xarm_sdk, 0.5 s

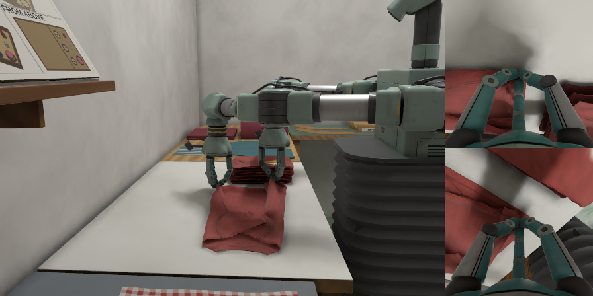R 404 -94 53, -2 0 -100, -100 -4 2, 1, tips 0 -8 148, 7 5 149, -8 5 148. L 585 -86 29, 3 0 -100, 54 -84 2, 2, tips 0 8 147, 8 -5 148, -8 -5 145. Base. Camera 420 1055 368, 12 -97 -20, -99 -12 -2
right.set_servo_cartesian([404.0, -94.0, 53.4, 178.7, -0.1, -87.6])
right.set_gripper_position(7)
right.move_thumb(0.0, -8.4, 147.9)
right.move_index(6.5, 4.9, 148.7)
right.move_middle(-7.5, 5.2, 148.2)
left.set_servo_cartesian([585.4, -86.1, 28.6, 179.0, -1.6, 32.6])
left.set_gripper_position(11)
left.move_thumb(0.0, 8.3, 147.5)
left.move_index(7.9, -4.9, 147.7)
left.move_middle(-7.6, -5.1, 145.3)
base.move(0.0, 0.0, 0.0)

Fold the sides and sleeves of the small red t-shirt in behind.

right.set_servo_cartesian([369.2, -89.4, 70.9, 176.1, -0.4, -87.6])
right.set_gripper_position(199)
right.move_thumb(0.0, 17.8, 131.1)
right.move_index(-25.5, -14.3, 122.0)
right.move_middle(23.6, -13.1, 122.6)
left.set_servo_cartesian([588.8, -82.8, 47.1, 177.4, -3.9, 32.7])
left.set_gripper_position(147)
left.move_thumb(0.0, -16.7, 131.0)
left.move_index(-20.9, 12.1, 123.8)
left.move_middle(18.1, 10.4, 124.9)
base.move(0.0, 0.1, 0.0)
